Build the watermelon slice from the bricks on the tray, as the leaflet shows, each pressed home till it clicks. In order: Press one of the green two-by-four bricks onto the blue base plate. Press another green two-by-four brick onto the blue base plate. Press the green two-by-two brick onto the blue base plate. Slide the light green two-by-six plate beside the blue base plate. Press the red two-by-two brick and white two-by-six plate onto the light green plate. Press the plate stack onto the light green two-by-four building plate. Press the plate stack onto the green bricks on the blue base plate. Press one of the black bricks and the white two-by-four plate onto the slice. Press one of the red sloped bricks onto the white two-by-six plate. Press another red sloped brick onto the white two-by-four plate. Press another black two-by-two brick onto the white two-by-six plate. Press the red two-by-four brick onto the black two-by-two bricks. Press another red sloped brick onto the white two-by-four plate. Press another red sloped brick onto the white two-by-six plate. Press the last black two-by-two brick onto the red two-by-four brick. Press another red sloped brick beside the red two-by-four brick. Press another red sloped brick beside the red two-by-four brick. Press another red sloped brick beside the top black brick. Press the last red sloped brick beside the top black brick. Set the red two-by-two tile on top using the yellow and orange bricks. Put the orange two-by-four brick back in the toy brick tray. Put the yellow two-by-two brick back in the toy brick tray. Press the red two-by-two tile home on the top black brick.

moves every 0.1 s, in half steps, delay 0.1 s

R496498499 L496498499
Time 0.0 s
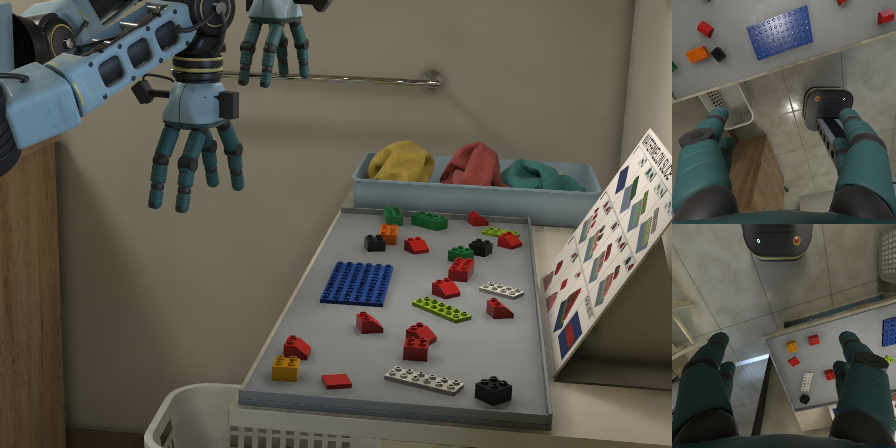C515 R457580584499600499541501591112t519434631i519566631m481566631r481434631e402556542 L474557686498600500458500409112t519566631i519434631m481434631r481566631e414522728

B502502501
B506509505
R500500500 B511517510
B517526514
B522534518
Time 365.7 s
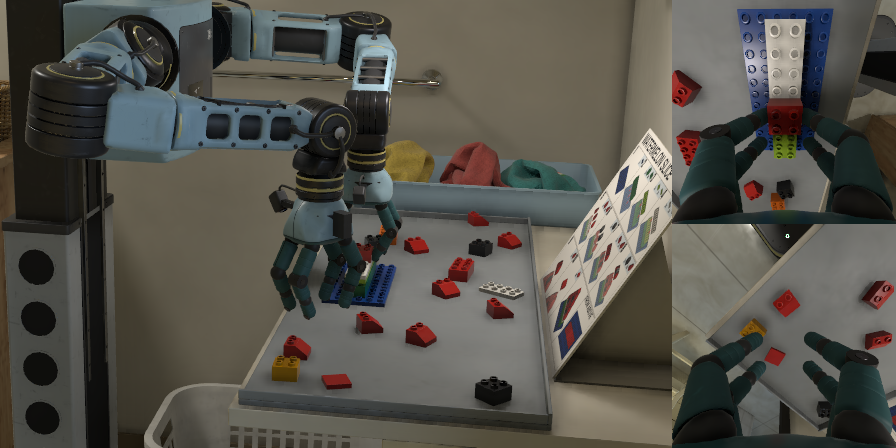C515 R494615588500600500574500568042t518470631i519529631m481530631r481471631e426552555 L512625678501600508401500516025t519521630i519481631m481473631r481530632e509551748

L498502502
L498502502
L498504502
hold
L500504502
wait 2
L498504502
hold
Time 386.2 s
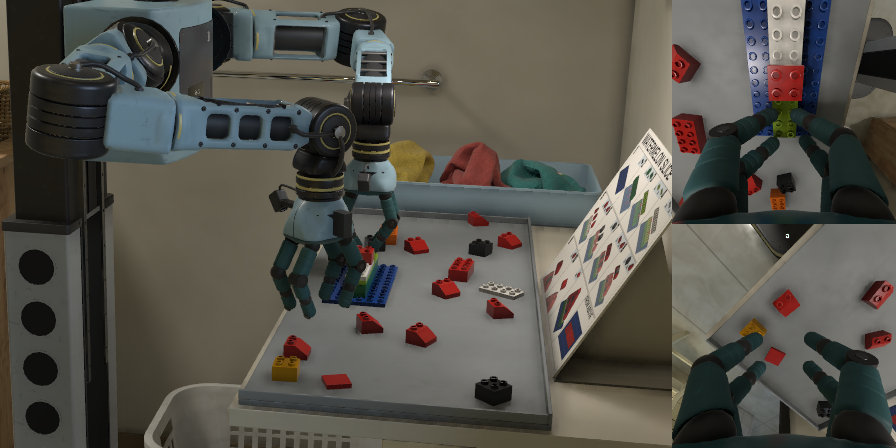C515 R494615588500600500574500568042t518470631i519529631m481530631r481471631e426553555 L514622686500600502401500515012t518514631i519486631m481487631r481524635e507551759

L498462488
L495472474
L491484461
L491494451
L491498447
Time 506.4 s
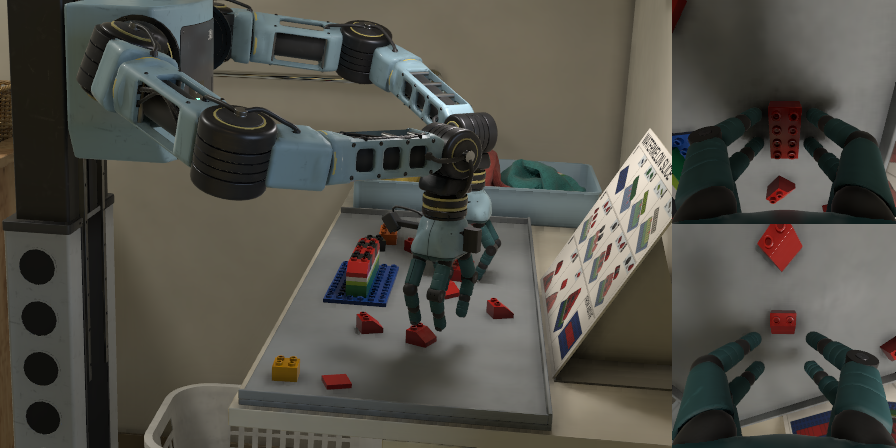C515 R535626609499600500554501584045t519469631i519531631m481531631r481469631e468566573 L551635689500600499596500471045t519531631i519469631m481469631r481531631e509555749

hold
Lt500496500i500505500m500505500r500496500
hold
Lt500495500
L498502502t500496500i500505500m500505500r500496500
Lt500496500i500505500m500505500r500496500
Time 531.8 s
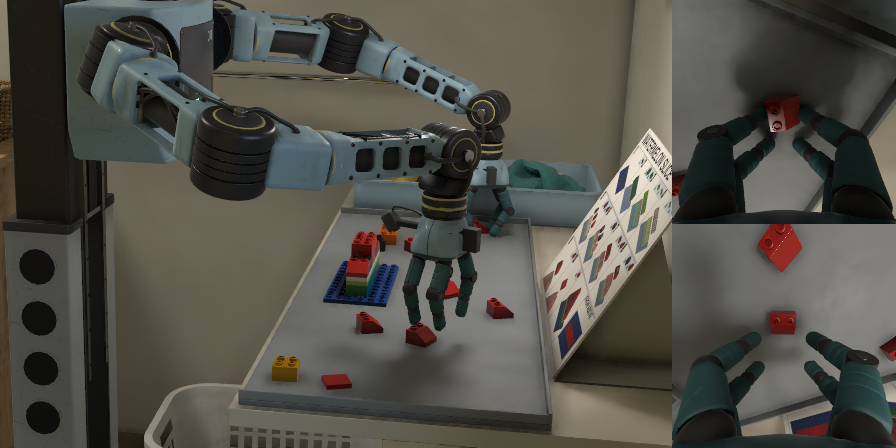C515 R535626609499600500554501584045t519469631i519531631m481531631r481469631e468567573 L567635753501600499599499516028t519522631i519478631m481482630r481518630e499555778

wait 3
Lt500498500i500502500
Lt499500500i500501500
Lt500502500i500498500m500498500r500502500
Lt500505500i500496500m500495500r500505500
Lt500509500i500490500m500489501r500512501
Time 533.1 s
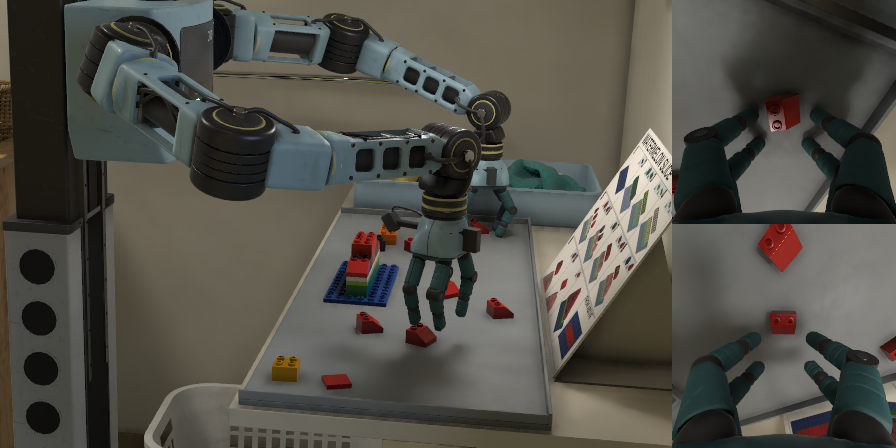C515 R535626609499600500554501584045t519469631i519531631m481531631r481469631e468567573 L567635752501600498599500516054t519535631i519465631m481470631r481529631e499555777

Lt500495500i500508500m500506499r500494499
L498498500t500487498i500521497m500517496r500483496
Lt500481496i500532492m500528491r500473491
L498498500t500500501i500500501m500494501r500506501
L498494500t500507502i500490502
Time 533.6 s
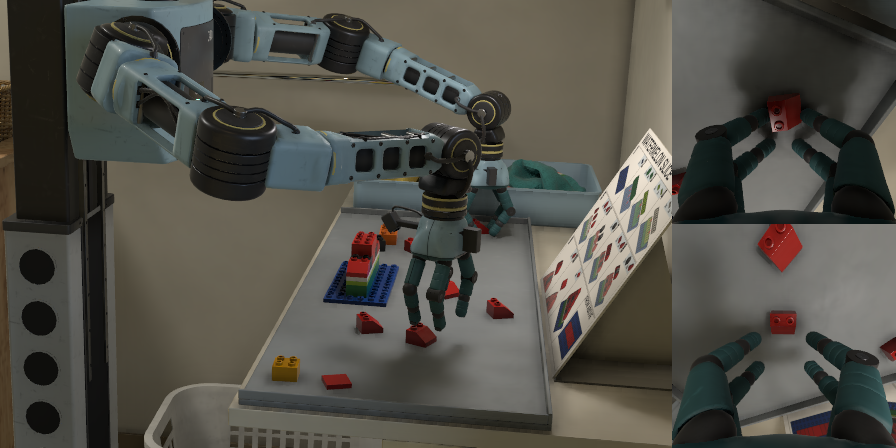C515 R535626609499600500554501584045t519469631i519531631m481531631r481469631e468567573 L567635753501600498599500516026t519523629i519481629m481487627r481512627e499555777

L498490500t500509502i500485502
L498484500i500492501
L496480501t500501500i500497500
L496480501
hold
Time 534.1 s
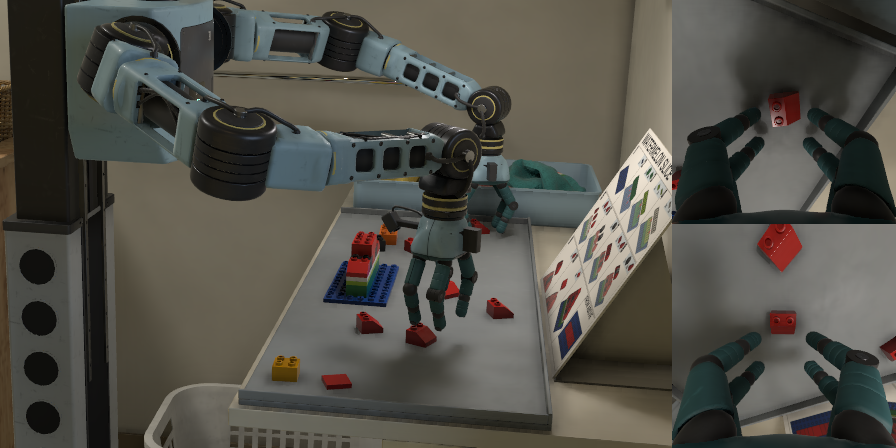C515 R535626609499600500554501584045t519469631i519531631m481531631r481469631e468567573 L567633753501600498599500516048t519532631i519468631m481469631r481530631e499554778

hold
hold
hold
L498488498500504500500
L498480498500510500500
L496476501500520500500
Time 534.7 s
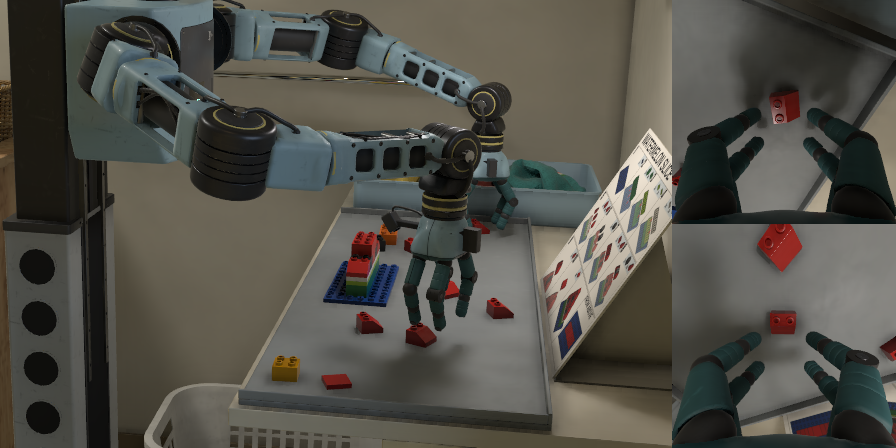C515 R535626609499600500554501584045t519469631i519531631m481531631r481469631e468567573 L567631753501600498599500515047t519531631i519468631m481469631r481531631e498553778

L492478501500530500500
L490484503500538500500
L490488501500544500500
L490492503500546500500
L488494504500546500500
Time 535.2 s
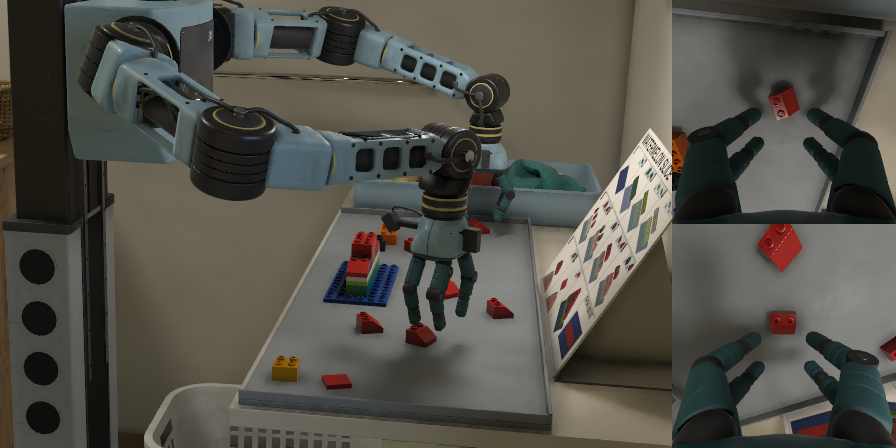C515 R535626609499600500554501584045t519469631i519531631m481531631r481469631e468567573 L566627753500600498600500491047t519531631i519468631m481469631r481531631e497552780

L488496504500546500500e499494504
L488498502500548500500
L488498504500548500500
L490498503500546500500
L490498503500546500500
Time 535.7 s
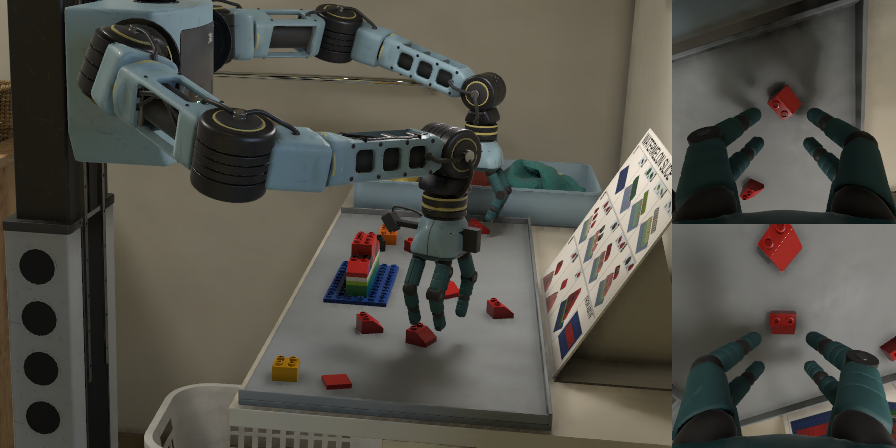C515 R535626609499600500554501584045t519469631i519531631m481531631r481469631e468567573 L564627754500600498591500458047t519531631i519468631m481469631r481531631e496551782

L490498503500546500500
L488498504500548500500
L491498505500548500500
L491500505500546500500
L491500505500546500500
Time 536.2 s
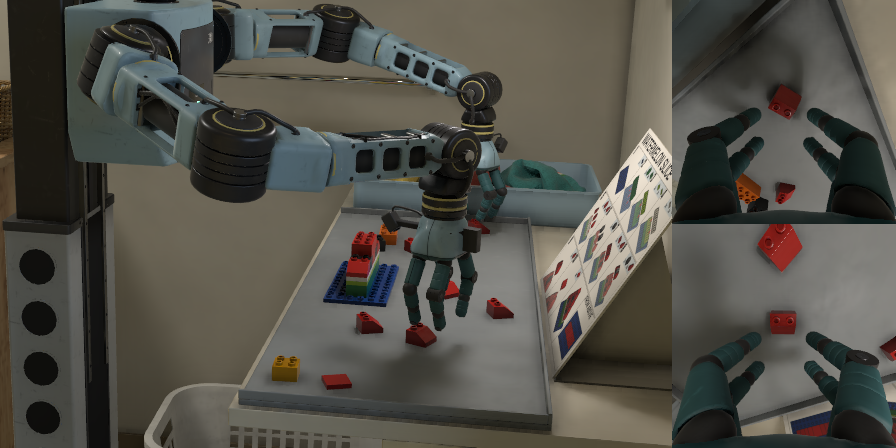C515 R535626609499600500554501584045t519469631i519531631m481531631r481469631e468567573 L562627755499600499571500430047t519531631i519468631m481469631r481531631e495551784

L491500505500546500500
L491500505500548500500
L491500505500546500500
L491500507500546500500
L493500505500538500500
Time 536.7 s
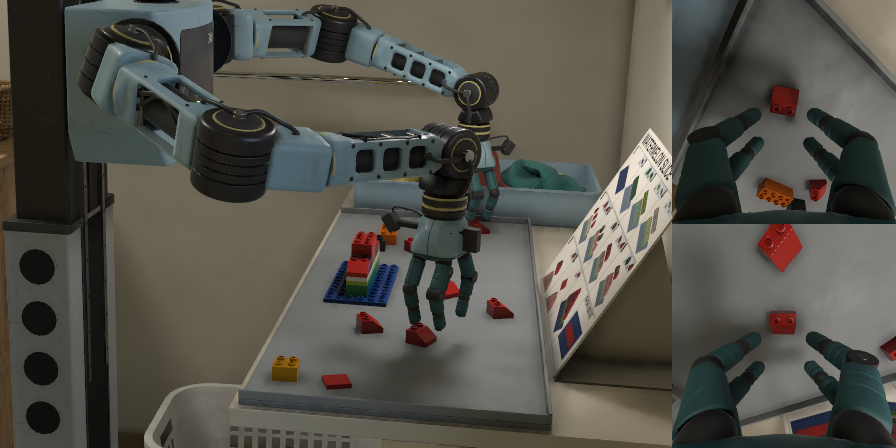C515 R535626609499600500554501584045t519469631i519531631m481531631r481469631e468567573 L561627757499600499543500410047t519531631i519468631m481469631r481531631e494551785

L495500505500530500500
L494498501500518500500
L496498501
hold
hold
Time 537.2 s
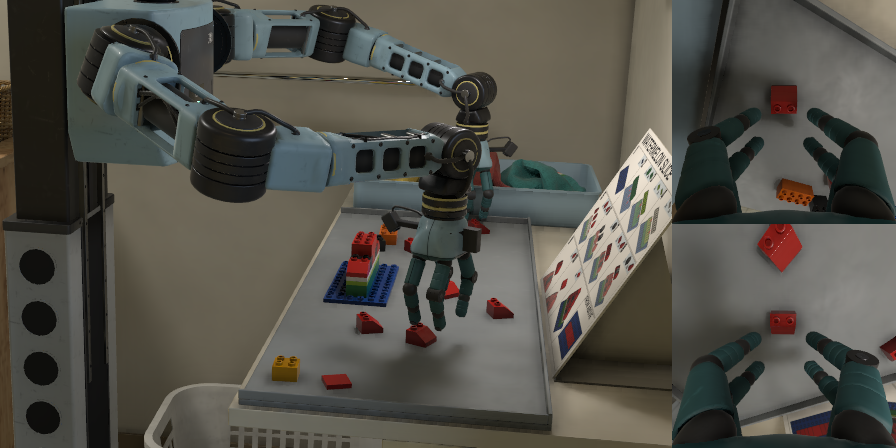C515 R535626609499600500554501584045t519469631i519531631m481531631r481469631e468567573 L560627758499600499527500404047t519531631i519468631m481469631r481531631e493552786

hold
L500504500
L500508500
L502516502
L502524502500502500500
L502530502
L500530500
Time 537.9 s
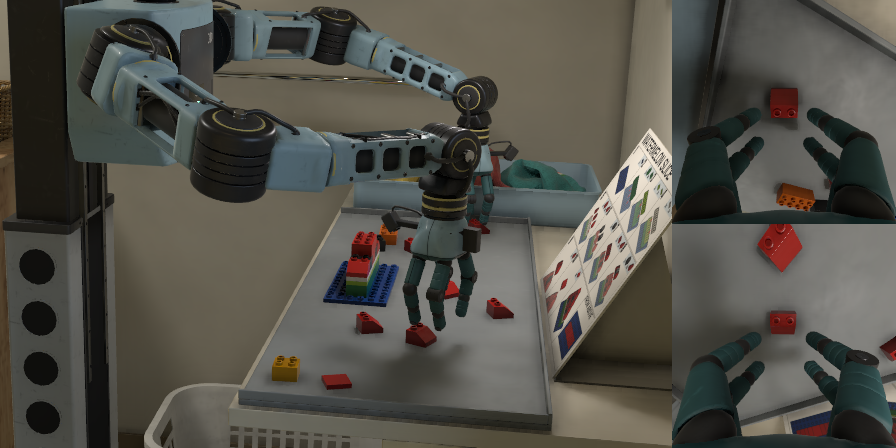C515 R535626609499600500554501584045t519469631i519531631m481531631r481469631e468567573 L560630758498600499527500404047t519531631i519468631m481469631r481531631e493553785

L500524500
L500518500e505502491
hold
hold
hold
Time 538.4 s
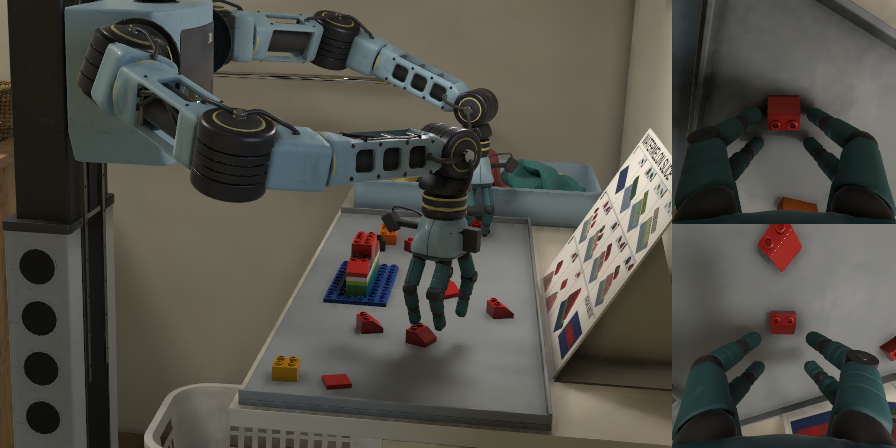C515 R535626609499600500554501584045t519469631i519531631m481531631r481469631e468567573 L561635758498600499527500404047t519531631i519468631m481469631r481531631e495554784

hold
Lt500495500i500505500m500505500r500495500
hold
Lt500495500r500495500
Lt500495500i500505500m500506500r500495500
Lt500495500i500505500m500506500r500495500
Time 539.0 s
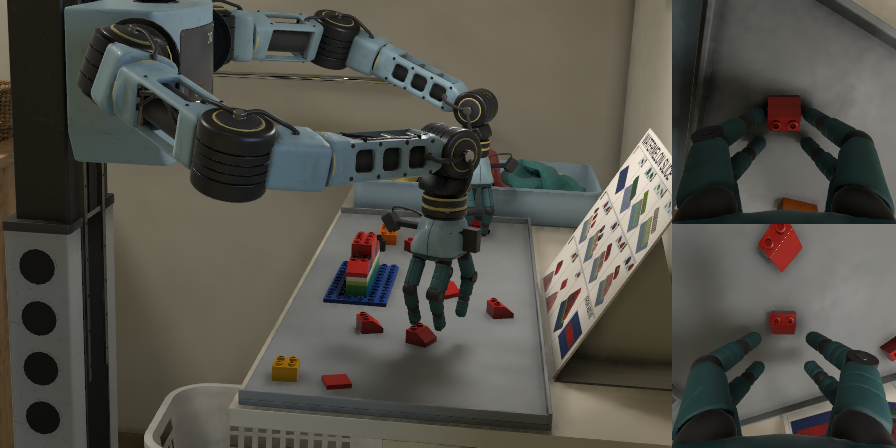C515 R535626609499600500554501584045t519469631i519531631m481531631r481469631e468567573 L561635758498600499527500404039t519527631i519472631m481472631r481527631e495554784

Lt500495500i500505500r500495500
Lt500495500i500505500m500506500r500495500
Lt500495500i500505500m500506500r500495500
Lt500500499i500500499m500507500r500495500
Lm500507500r500495500
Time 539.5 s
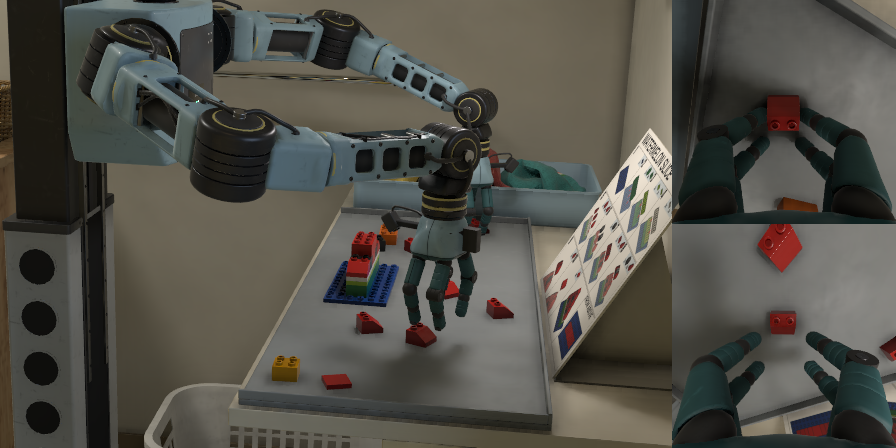C515 R535626609499600500554501584045t519469631i519531631m481531631r481469631e468567573 L561635758498600499527500404029t519522632i519477631m481477632r481520631e495554784

Li500500499m500507499r500495500
Lm500507499r500495500
Lt500501500i500499500m500507499r500495500
L498500498m500506499r500495500
Lm500506500r500495500
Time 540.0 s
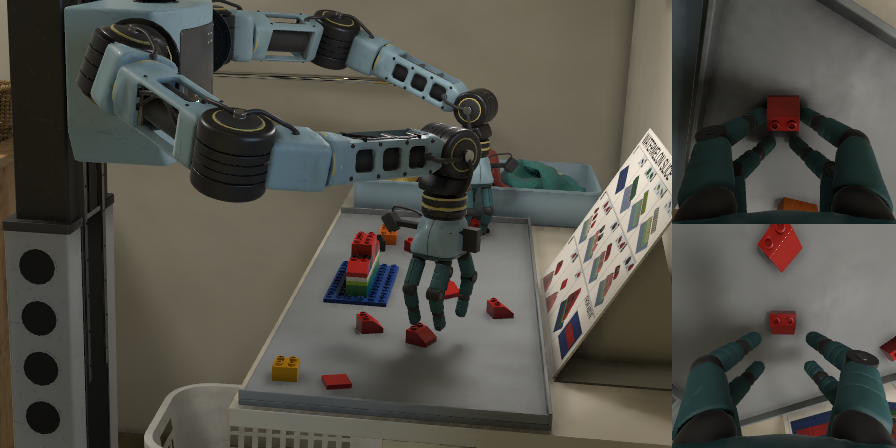C515 R535626609499600500554501584045t519469631i519531631m481531631r481469631e468567573 L561635758498600499527500404031t519523631i519476631m481484631r481513631e495554784

Lm500505500r500495500
Lm500505500r500495500
L498498500m500506500r500495500
L498494500t500501501r500496500
L498488500m500506500
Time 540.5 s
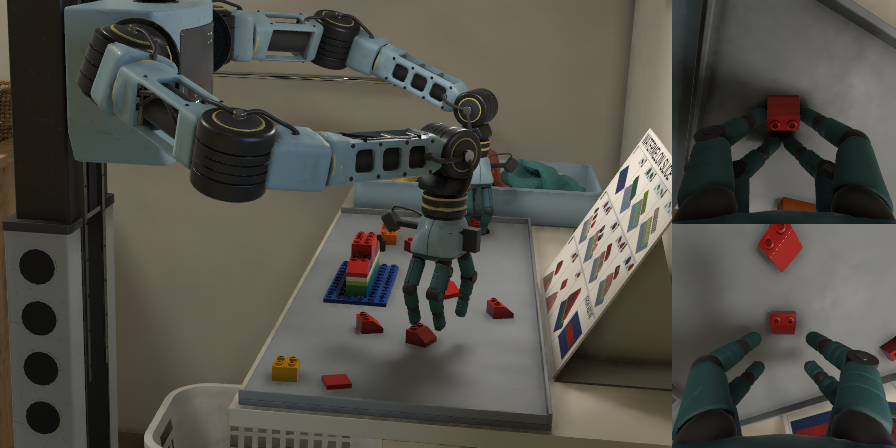C515 R535626609499600500554501584045t519469631i519531631m481531631r481469631e468567573 L561635758498600499527500404032t519523631i519475631m481489632r481507631e495554784

L498482500t500497499i500505499m500505497r500495497
L498476500t500487496i500519494m500519490r500481490
L498470498t500495500i500504500m500504499r500498499
L498466500t500495499i500508499m500510496r500490496
L498462500t500485494i500524491m500525485r500476485
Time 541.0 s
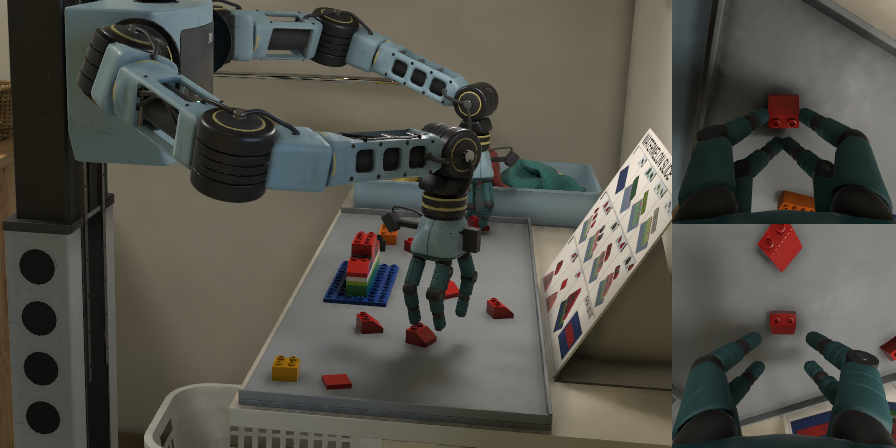C515 R535626609499600500554501584045t519469631i519531631m481531631r481469631e468567573 L561631758498600499527500404027t519521630i519478630m481493631r481505631e494553785

L498468500t500475488i500539479m500537471r500464471
Lt500474487i500541476m500539468r500462468
Lt500474487i500541475m500539468r500462468
Lt500475488
hold
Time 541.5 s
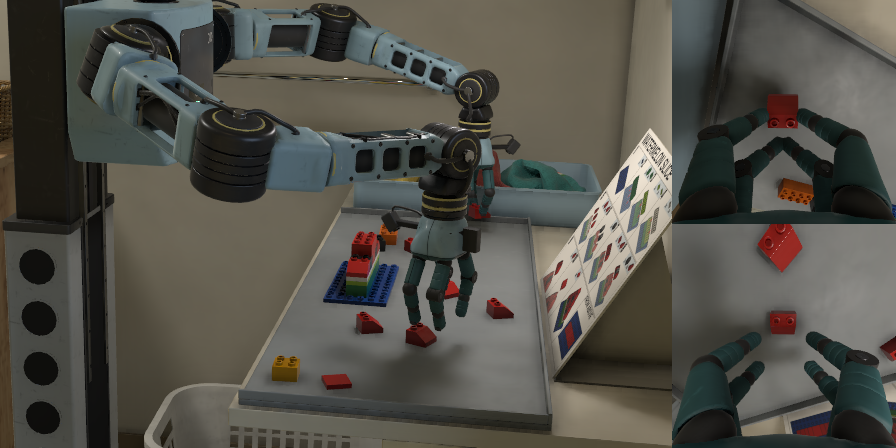C515 R535626609499600500554501584045t519469631i519531631m481531631r481469631e468567573 L561626758498600499527500404025t519519629i519478631m481494631r481504630e493551785

hold
Lt500476491m500507495r500493495
Lm500491501r500508501
Lr500509501
Lt500476489m500490501r500510501
Lm500489501r500510501
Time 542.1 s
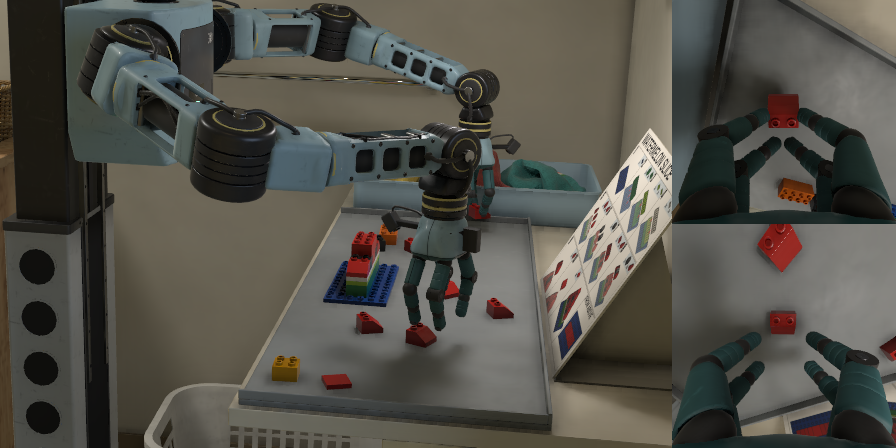C515 R535626609499600500554501584045t519469631i519531631m481531631r481469631e468567573 L561626758498600499527500404025t519520631i519479630m481488631r481510631e493551785

Lt500475489m500489501r500511501
Lm500489501r500511501
Lm500488500r500512501
hold
hold
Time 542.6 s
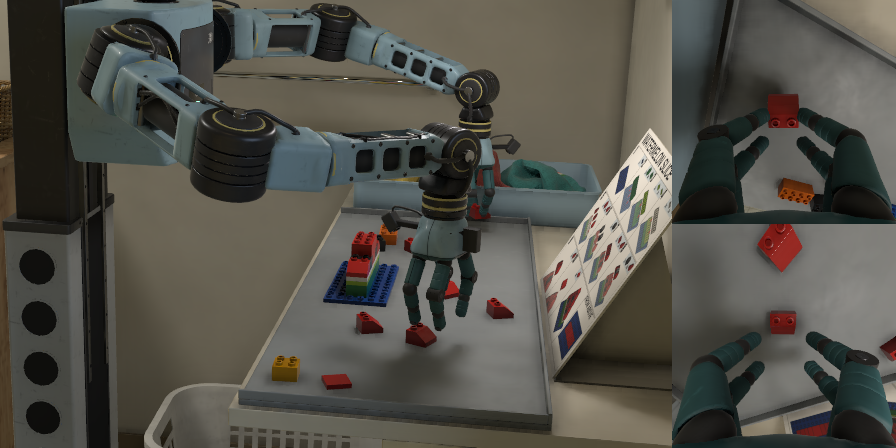C515 R535626609499600500554501584045t519469631i519531631m481531631r481469631e468567573 L561626758498600499527500404025t519520631i519479630m481473632r481524632e493551785

hold
hold
hold
L491484491500494500500
L483468480500486500500
L473452463500476500500
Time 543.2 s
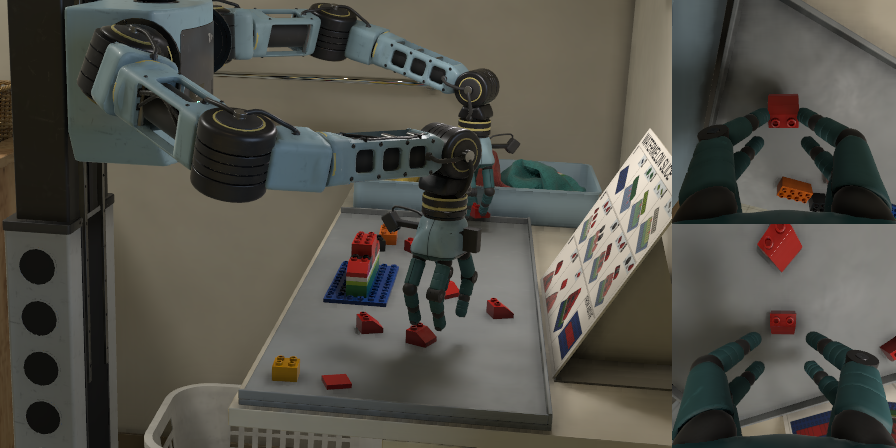C515 R535626609499600500554501584045t519469631i519531631m481531631r481469631e468567573 L561625758498600499528500404025t519520631i519479630m481469632r481528633e493551786

L463444448500468500500
L455446435500466500500
L450456424500466500500
L442468415500466500500
L440476411498466500500
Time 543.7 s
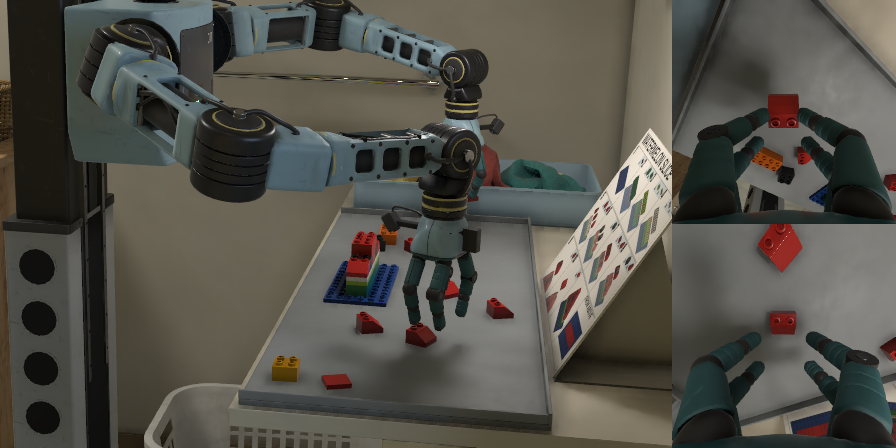C515 R535626609499600500554501584045t519469631i519531631m481531631r481469631e468567573 L553615745499600499549500413025t519520631i519479630m481469632r481528633e491547788

L438480411498466500500e512486486
L438482411498466502500
L438482411500466502500
L440484411500466502500
L440484409498466500500
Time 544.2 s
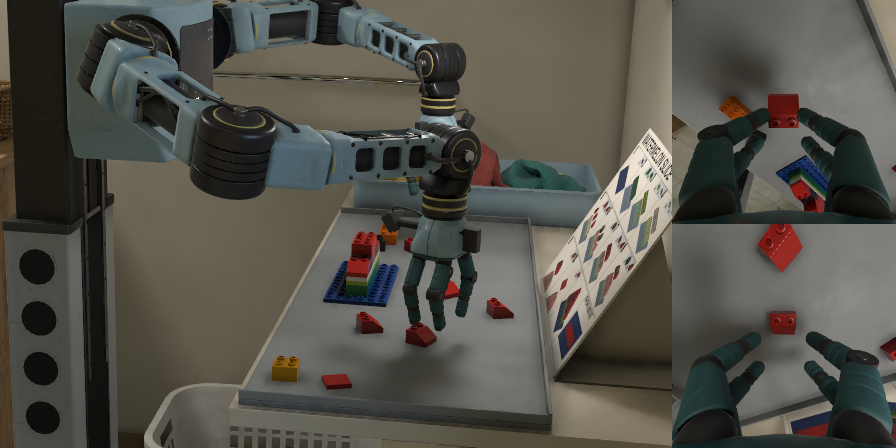C515 R535626609499600500554501584045t519469631i519531631m481531631r481469631e468566573 L540611727500600499569499427025t519520631i519479630m481469632r481528633e493544786

L440488409498466500500e527488462
L438492409498466500500
L438496409498466500500
L438500409498464500500
L440502409498464500500
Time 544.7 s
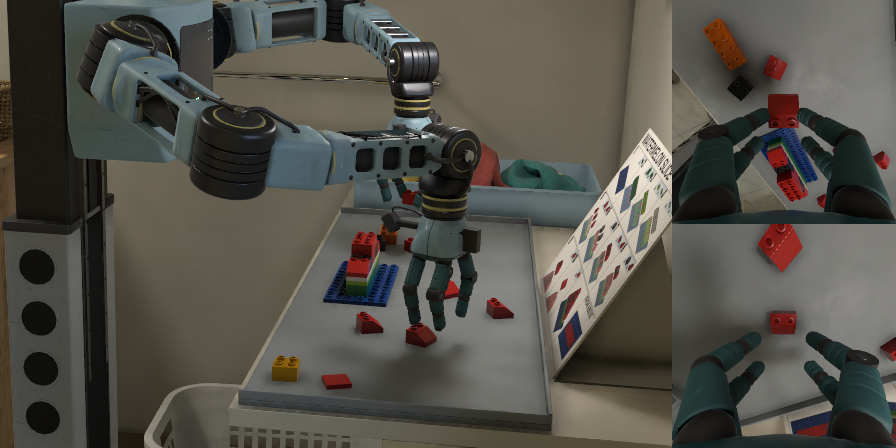C515 R535626609499600500554501584045t519469631i519531631m481531631r481469631e468566573 L528609707501600498585499447025t519520631i519479630m481469632r481528633e498542778

L440502409498464500500
L440502411498464500500e531492427
L442508415498464500500
L445516421498466500500
L458526439498470500500
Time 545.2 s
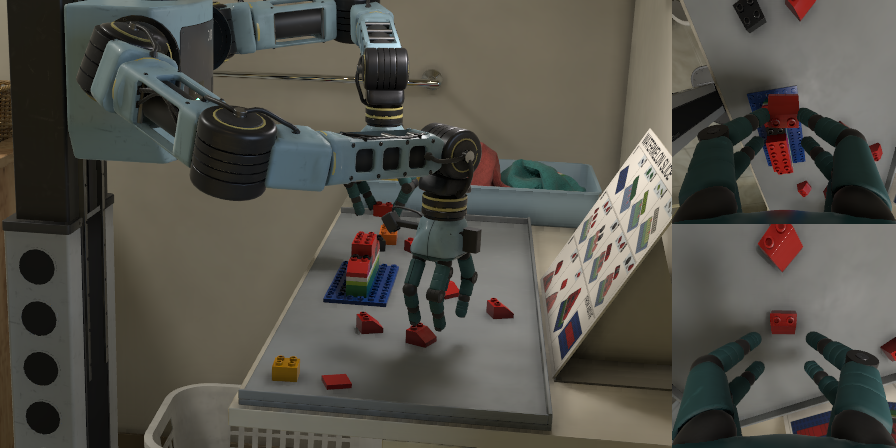C515 R535626609499600500554501584045t519469631i519531631m481531631r481469631e468567573 L516610688501600498596498471025t519520630i519479630m481469632r481528633e505540764

L470530460498478500500
L483524480498486500500
hold
hold
hold
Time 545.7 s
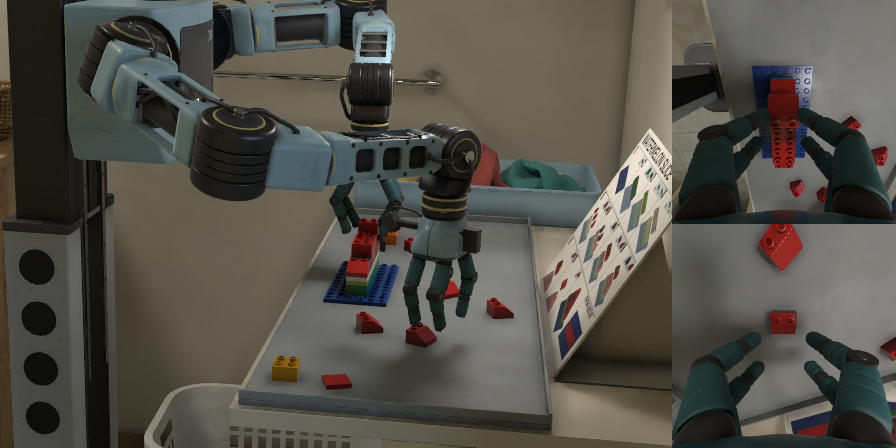C515 R535626609499600500554501584045t519469631i519531631m481531631r481469631e468567573 L512615681501600498599498483025t519520631i519479630m481469632r481528633e508542756

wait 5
L499500504
hold
hold
hold
hold
L498500500502500500500
L498502500
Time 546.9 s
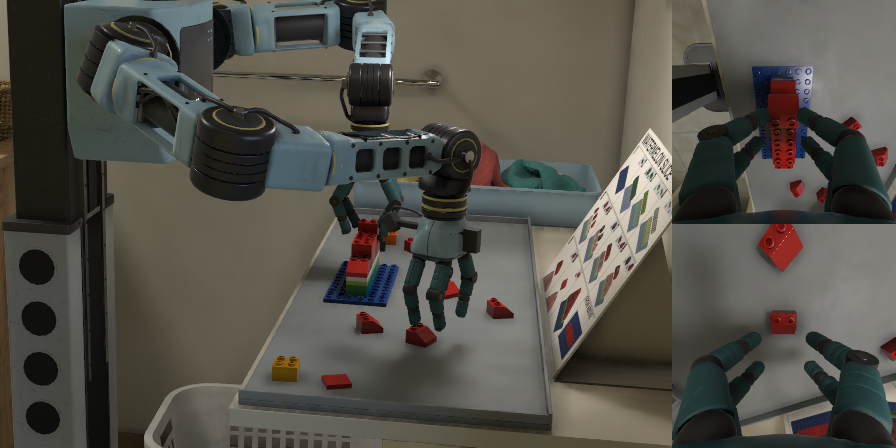C515 R535626609499600500554501584045t519469631i519531631m481531631r481469631e468567573 L512615681501600498599498483025t519520631i519479630m481469632r481528633e508543756

L498506498504500499500
L497508496504498497500
L497510494
L497510496
L498508498502500500500
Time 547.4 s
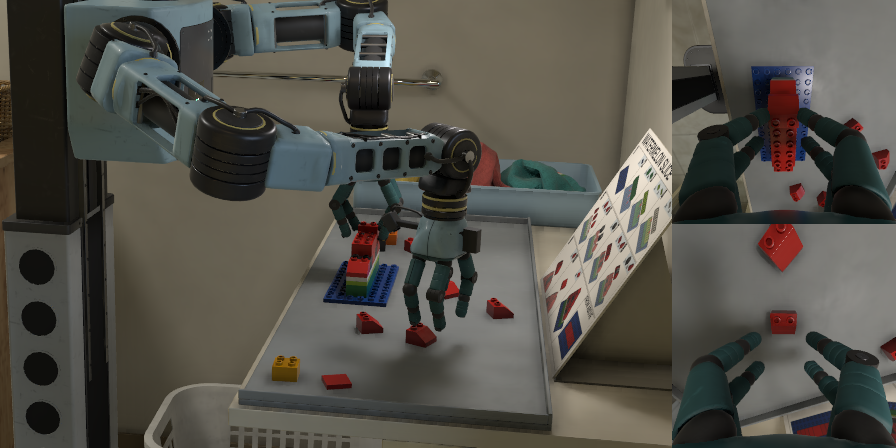C515 R535626609499600500554501584045t519469631i519531631m481531631r481469631e468567573 L512617680502600500599498484025t519520631i519479630m481469632r481528633e508543754

hold
L498502500
hold
hold
hold
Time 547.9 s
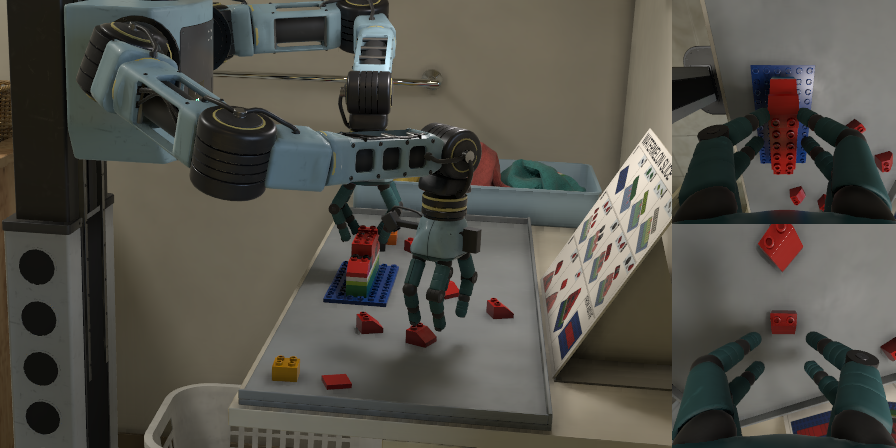C515 R535626609499600500554501584045t519469631i519531631m481531631r481469631e468567573 L511618680502600501599498484025t519520630i519479630m481469632r481528633e508543753

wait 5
L498498500496500501500
L498496500494502501500
hold
L498498500
hold
hold
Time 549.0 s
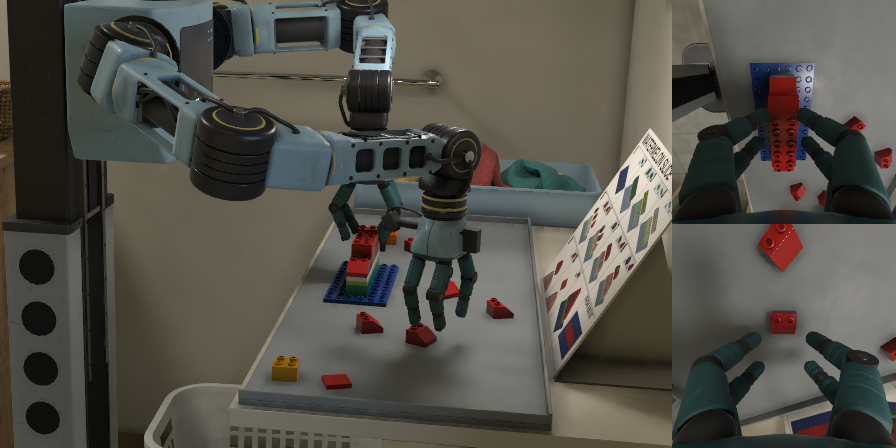C515 R535626609499600500554501584045t519469631i519531631m481531631r481469631e468567573 L511618679502600498599498483025t519520631i519479630m481469632r481528633e508544754

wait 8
L498500500502498500500
hold
L498502500
hold
L498502502
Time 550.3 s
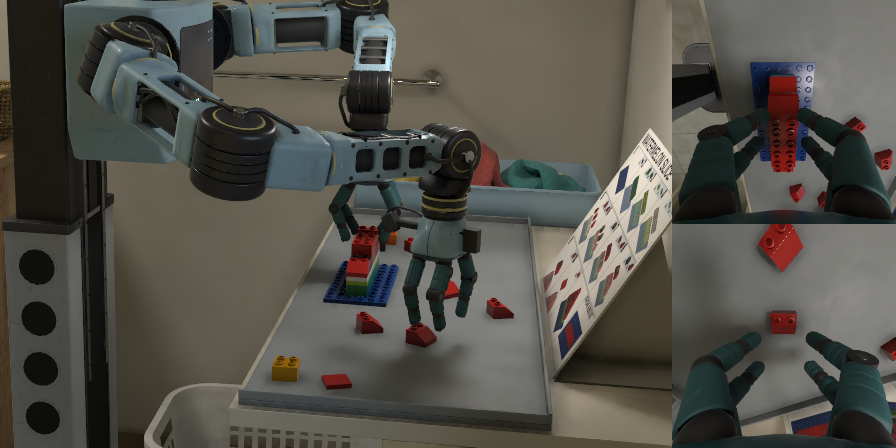C515 R535626609499600500554501584045t519469631i519531631m481531631r481469631e468567573 L511618679502600499599498484025t519520631i519479630m481469632r481528633e508544754

L498502502
L498502502
L498502502
L498504502
hold
L498506500
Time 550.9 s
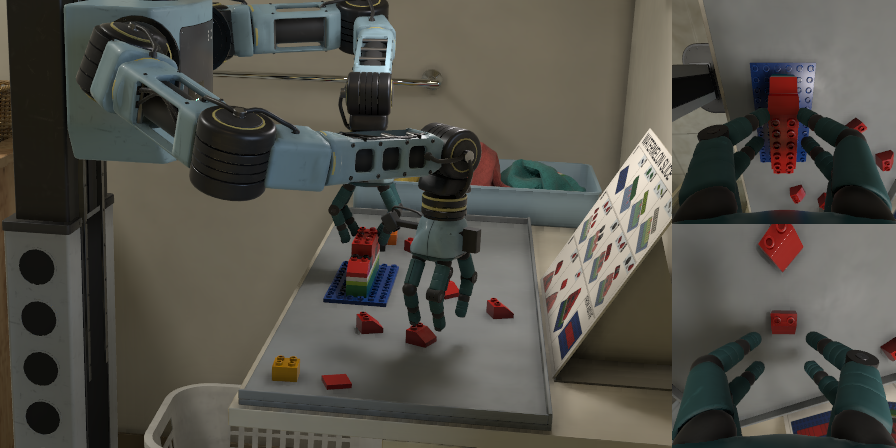C515 R535626609499600500554501584045t519469631i519531631m481531631r481469631e468567573 L511618679502600499599498484025t519520630i519479630m481469632r481528633e508544753

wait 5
L498504502
hold
hold
L498506502
L498510502
L498512502
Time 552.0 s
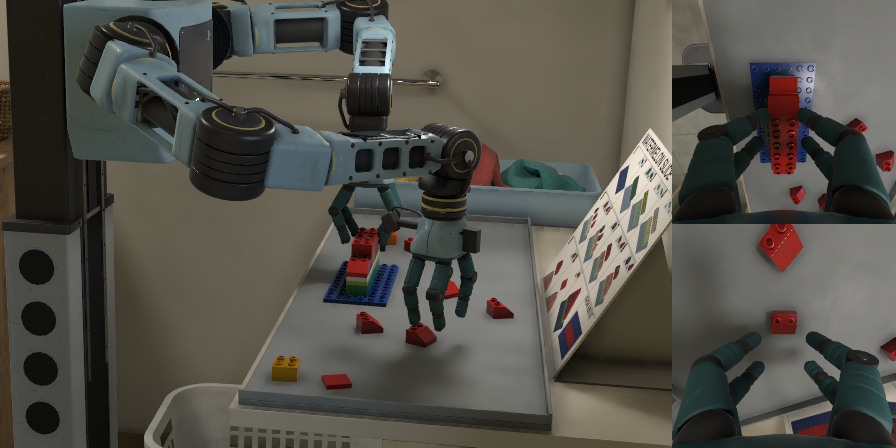C515 R535626609499600500554501584045t519469631i519531631m481531631r481469631e468567573 L511619679502600500599498484025t519520630i519479630m481469632r481528633e508544753

L498514502
L498514502
L498516502
L498518500
L498520500
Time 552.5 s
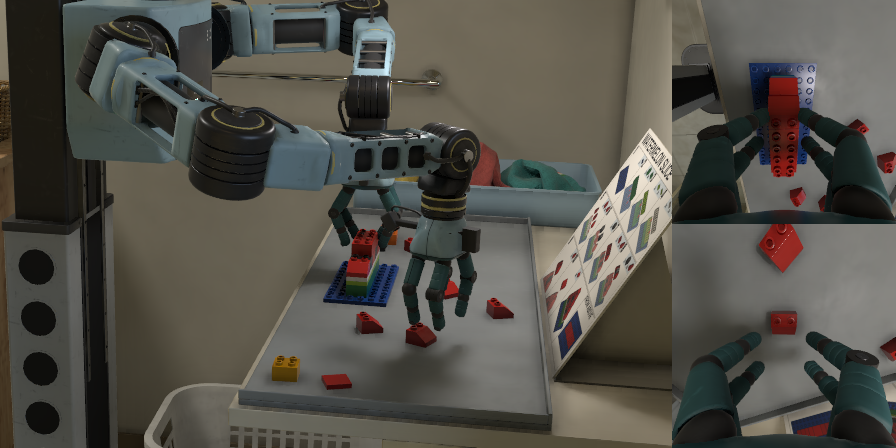C515 R535626609499600500554501584045t519469631i519531631m481531631r481469631e468567573 L511620679502600500599498484024t519520630i519480630m481469632r481528633e509545753

hold
hold
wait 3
L498514502t500487496i500522491m500495500r500505500
L498508502t500501500i500501500m500499500r500499500
L500504500t500502500i500498500m500498500r500502500
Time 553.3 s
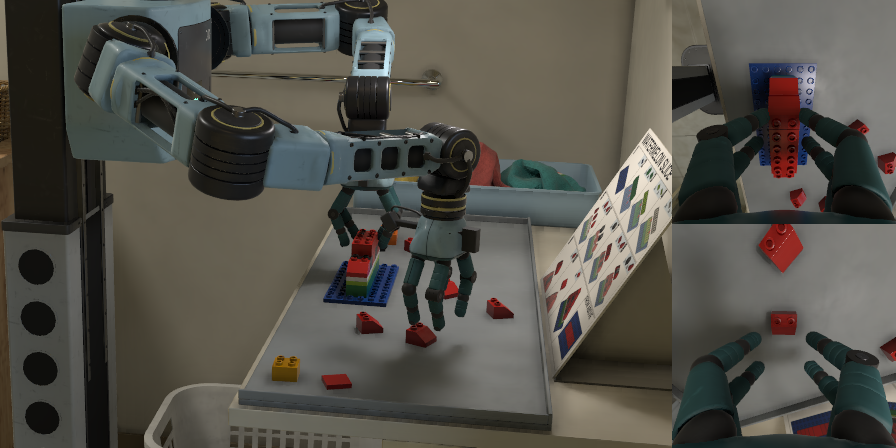C515 R535626609499600500554501584045t519469631i519531631m481531631r481469631e469567573 L511620679502600501599498484025t519521630i519479629m481467632r481530633e509545752

L500500500t500504500i500496500m500497500r500503500
Lt500511500i500490500m500493499r500508499
Lt500512501i500489501m500497500r500506499
L496496503t500509500i500490501m500501499r500503499
L498494502i500495501r500500499
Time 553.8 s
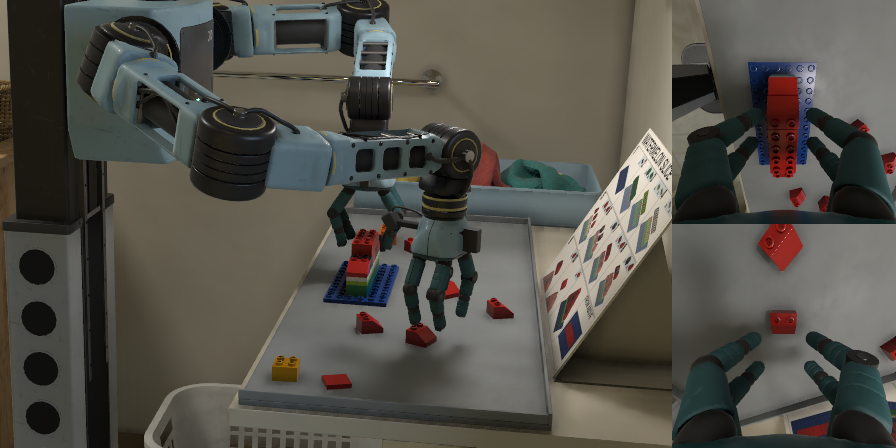C515 R535626609499600500554501584045t519469631i519531631m481531631r481469631e468567573 L512620679502600499599498484047t519532631i519469630m481462632r481535632e509545753

L498486502r500499499
L498476500
L498464500
L498458500
L498468500
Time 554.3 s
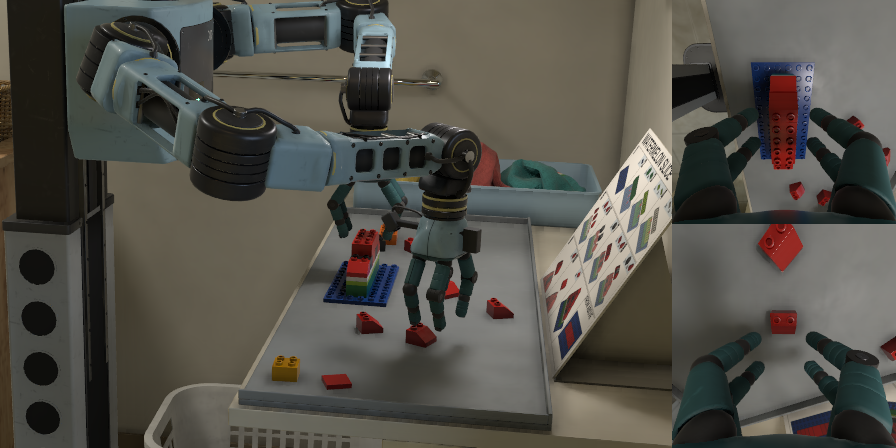C515 R535626609499600500554501584045t519469631i519531631m481531631r481469631e468567573 L512616679502600499599498484053t519534631i519466631m481465631r481534631e508543754

L498482502
hold
hold
hold
L506498513500494500500r500499500
L516496528500486500500t499493500i500510499m500510499r500490499
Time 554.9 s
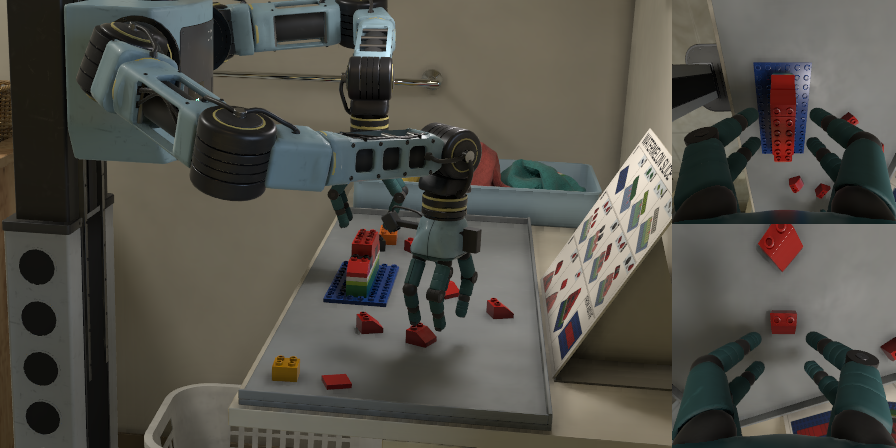C515 R535626609499600500554501584045t519469631i519531631m481531631r481469631e468567573 L512612679502600499599498484053t519534631i519466631m481465631r481534631e508542754

L529496549500476500500t499497500i500503500m500504500r500497500
L541498567498466500500t500490499i500515498m500515498r500486498
L551504580498460500500t500501500i500498500m500499500r500502500e478498565
L556510587500458500500
L556518589500458500500t500504501i500494501m500494501r500506501
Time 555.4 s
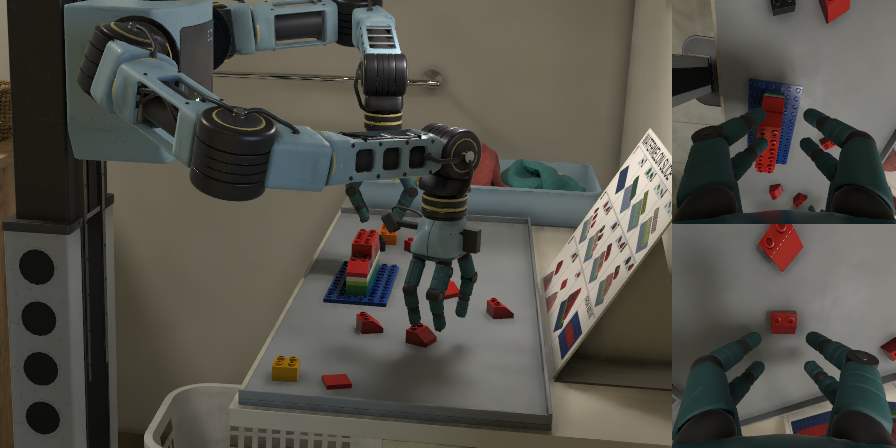C515 R535626609499600500554501584045t519469631i519531631m481531631r481469631e468567573 L518612689502600499600498502036t519527630i519475630m481475630r481525630e506542763

L556524587500458502500
L556532585500458502500
L555538583500460500500
L553544582500460500500
L548548576500462500500
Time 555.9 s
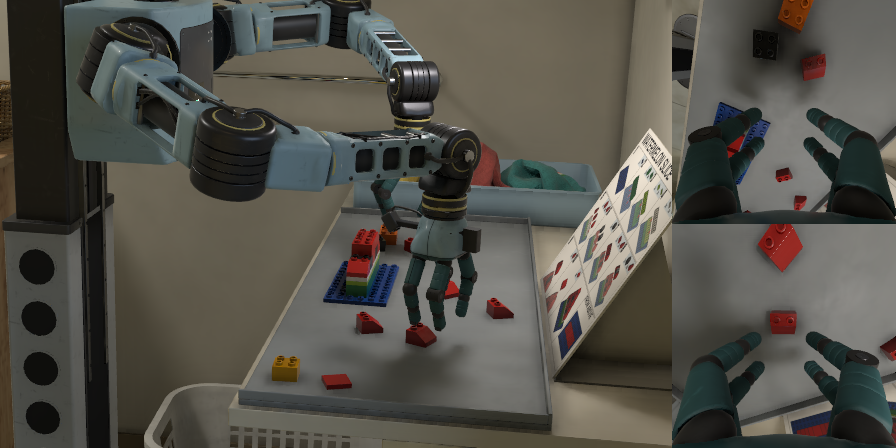C515 R535626609499600500554501584045t519469631i519531631m481531631r481469631e468567573 L531618707501600499595500532046t519531631i519469631m481470631r481531631e500544775

L538546561500470500500
L526540543502480498500
L513526524502490498500
hold
hold
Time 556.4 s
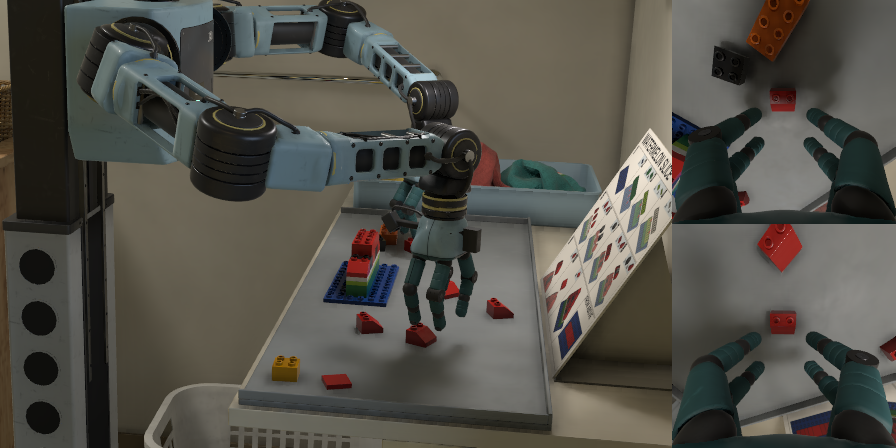C515 R535626609499600500554501584045t519469631i519531631m481531631r481469631e468567573 L539627718501600499587500549046t519531631i519469631m481469631r481531631e498548780

hold
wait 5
L496498499
hold
L498498498
hold
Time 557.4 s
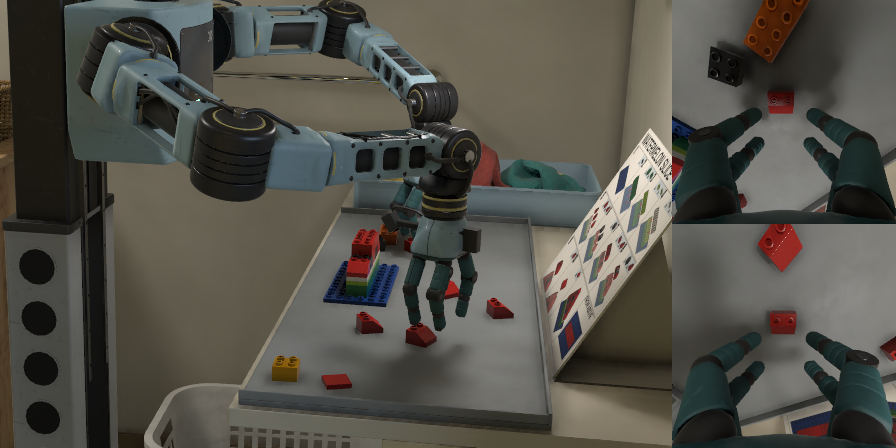C515 R535626609499600500554501584045t519469631i519531631m481531631r481469631e468567573 L539627719501600499587499550046t519531631i519469631m481469631r481531631e498548780

hold
L496504501
L492508501
L490518501
L490524501
L492530503
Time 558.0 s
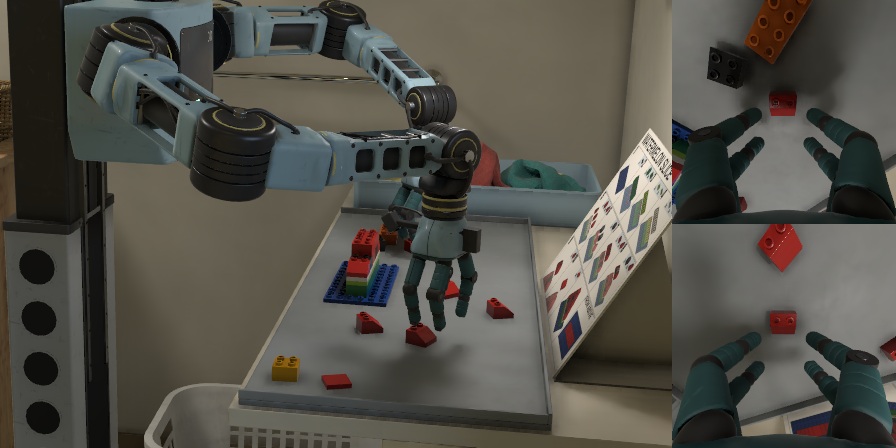C515 R535626609499600500554501584045t519469631i519531631m481531631r481469631e468567573 L538629719501600499587500550046t519531631i519469631m481469631r481531631e498549780

L494532503
L494528503
L496520501
hold
hold
